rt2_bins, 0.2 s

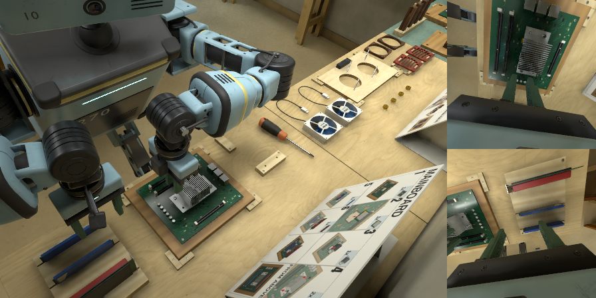R 413 -186 132, 0 0 -100, 1 -100 0, 70. L 416 -10 104, 0 0 -100, 100 1 0, 20. Base. Camera 779 -249 721, -45 49 -75, 66 74 8

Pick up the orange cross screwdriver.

0 128 128 128 128 128 128 94 128 128 135 128 128 128 208 128 128 128
